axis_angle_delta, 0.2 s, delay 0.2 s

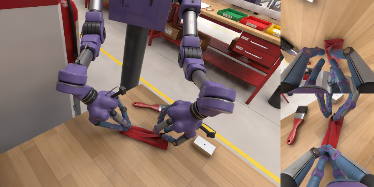R 699 99 938, -14 69 -70, 79 -35 -50, 1, tips 0 -10 183, 9 -1 183, 3 10 184, -6 1 182. L 692 253 951, -16 -40 -90, 79 49 -35, 29, tips 0 23 179, 24 0 179, 0 -25 179, -25 0 179. Camera 1151 152 1506, -76 -3 -65, -18 97 16

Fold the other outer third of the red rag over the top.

right gripper: 0.0; thumb: 0.0 3.5 -2.3; index: -4.8 0.2 -3.4; middle: -0.3 -4.7 -3.5; ring: 4.6 -0.2 -3.3
left position: 0.2 0.2 -0.2; gripper: 1.3; thumb: 0.0 -0.9 0.0; index: -0.9 0.0 0.0; middle: 0.0 0.8 0.0; ring: 0.8 0.0 0.0
